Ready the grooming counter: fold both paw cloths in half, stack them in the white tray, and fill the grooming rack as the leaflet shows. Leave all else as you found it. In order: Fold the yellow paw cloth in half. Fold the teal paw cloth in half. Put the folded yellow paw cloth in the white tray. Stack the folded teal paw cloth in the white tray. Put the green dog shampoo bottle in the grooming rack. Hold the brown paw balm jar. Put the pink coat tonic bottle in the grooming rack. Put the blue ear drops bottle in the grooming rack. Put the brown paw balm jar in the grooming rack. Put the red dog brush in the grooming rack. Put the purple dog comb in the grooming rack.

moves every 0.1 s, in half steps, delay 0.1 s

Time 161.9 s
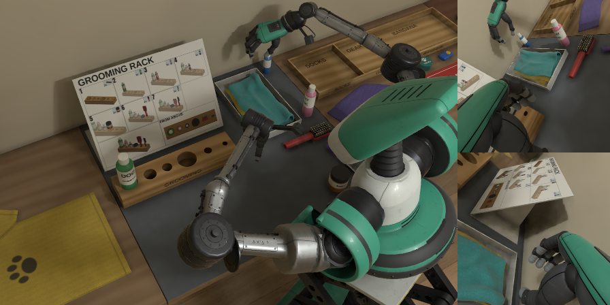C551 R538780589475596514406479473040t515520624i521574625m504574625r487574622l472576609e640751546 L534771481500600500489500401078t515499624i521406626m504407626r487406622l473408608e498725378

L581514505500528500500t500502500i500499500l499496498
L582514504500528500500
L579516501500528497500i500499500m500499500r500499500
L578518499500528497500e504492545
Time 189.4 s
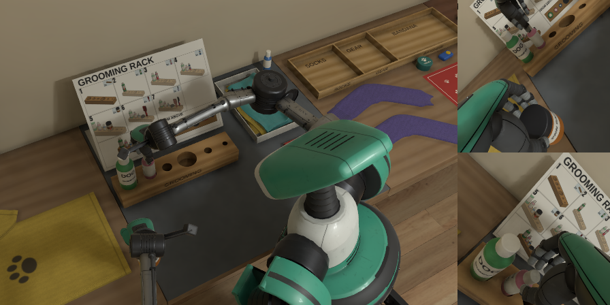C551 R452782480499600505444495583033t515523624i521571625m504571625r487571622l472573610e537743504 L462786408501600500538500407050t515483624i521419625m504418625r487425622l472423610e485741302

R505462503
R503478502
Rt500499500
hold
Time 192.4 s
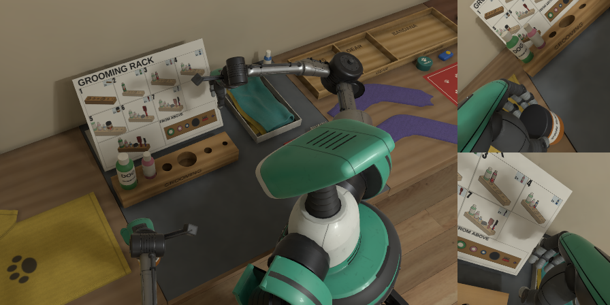C551 R506771528497600499477500597038t515520624i521574625m504573625r487573622l472575610e595744525 L462786408501600500538500407050t515483624i521419625m504418625r487425622l472423610e486741302

R555504560500518500500
R557506561500518500500
R556504562501518503500
R553504563501518503500
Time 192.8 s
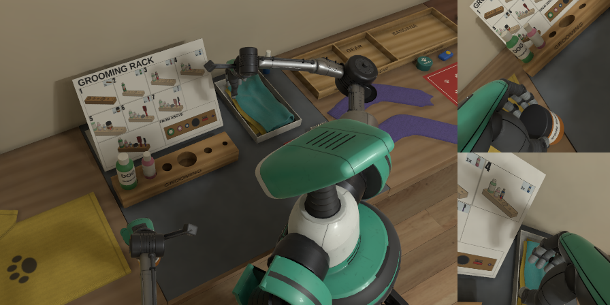C551 R517772540496600500489500599038t515520624i521574625m504573625r487573622l472575610e606745523 L462786408501600500538500407050t515483624i521419625m504418625r487425622l472423610e486741302

R550506564501518503500
R549506565500516500500
R548506567502516501500
R548508567501516503500
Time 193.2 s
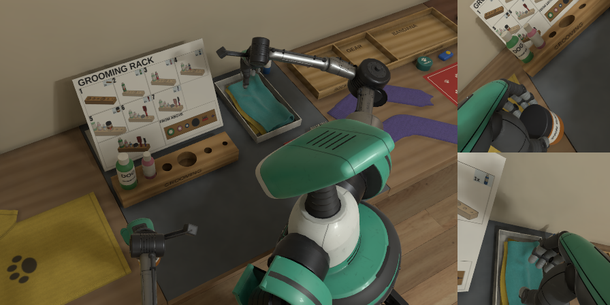C551 R527773554495600500501500600038t515520624i521574625m504573625r487573622l472575610e613746521 L462786408501600500538500407050t515483624i521419625m504418625r487425622l472423610e486741302

R545510568501518503500
R541508570501516503500
R537508570501516503500
R536510571501516503500
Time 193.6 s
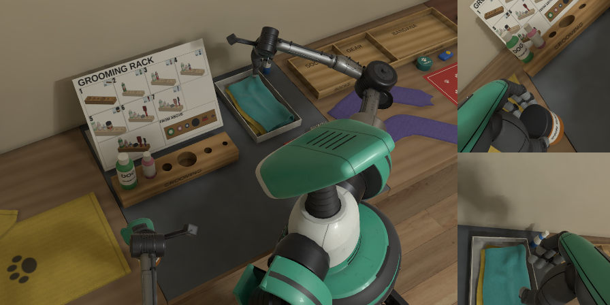C551 R534775567493600501512500599038t515520624i521574625m504573625r487573622l472575610e616746520 L462786408501600500538500407050t515483624i521419625m504418625r487425622l472423610e486741302

R535512573503516502500
R532512574503516502500
R529514574501516503500
R527514575501516503500
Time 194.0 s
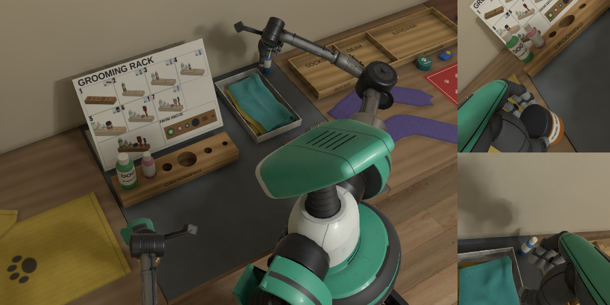C551 R541778584491600502524500597038t515520624i521574625m504573625r487573622l472575610e614747521 L462786408501600500538500407050t515483624i521419625m504418625r487425622l472423610e486741302

R527516575502514501500
R523520573502514501500t500501500i500499500
R517524567502512501500
R513524559503510499500i499500500m500499500
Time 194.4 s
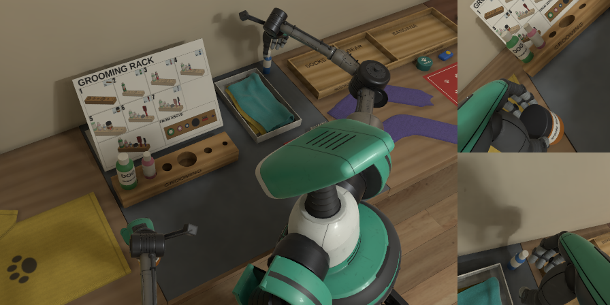C551 R546782599490600502534501594038t515520624i521573625m504573625r487573622l472575610e609748523 L462786408500600500538500407050t515483624i521419625m504418625r487425622l472423610e486741302

R508524547503508499500i500499500e473498509
R504522535503506499500
R500514526502504501500
R499510516
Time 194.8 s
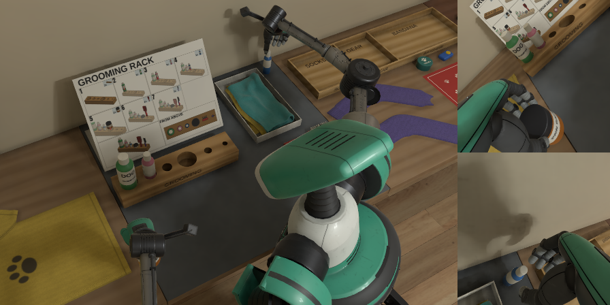C551 R547786608491600504538500592036t515521624i521572625m504572625r487573622l472575610e604748524 L462786408501600500538500407050t515483624i521419625m504418625r487425622l472423610e485741302

R500504507502502501500
hold
hold
R500500500
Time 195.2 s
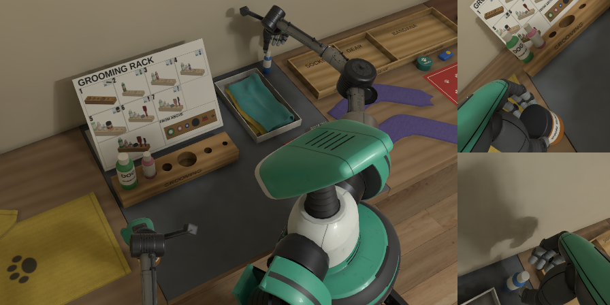C551 R547787610490599504539500592036t515521624i521572625m504572625r487573622l472575610e603748524 L462786408501600500538500407050t515483624i521419625m504418625r487425622l472423610e485741302

R501504503
R501508506
R500512507
R502516508499500497500
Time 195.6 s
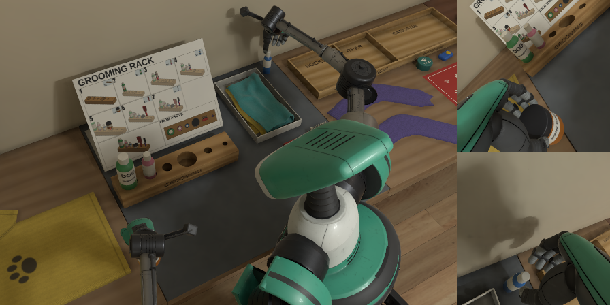C551 R547789611490599504539500592036t515521624i521572625m504572625r487573622l472575610e602748524 L462786408501600500538500407050t515483624i521419625m504418625r487425622l472423610e485741302

R501522506
R502528504
R501528503
R502522501
